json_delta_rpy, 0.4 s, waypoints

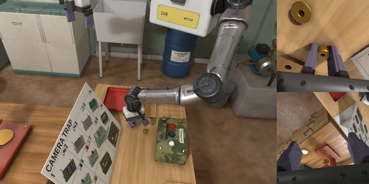R 409 -300 472, 0 0 -100, 0 100 0, 94. L 403 -17 18, 0 0 -100, 83 -56 0, 24. Base. Camera 1013 372 803, -67 -40 -63, -55 84 4

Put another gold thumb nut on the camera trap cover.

{"left": {"position": {"x": 10.0, "y": 21.6, "z": 22.7}, "rotation": {"roll": 0.0, "pitch": 0.0, "yaw": 21.2}, "grip": 0.17}, "base": {"forward": -0.2, "left": -0.1, "turn_left": 0.0}}
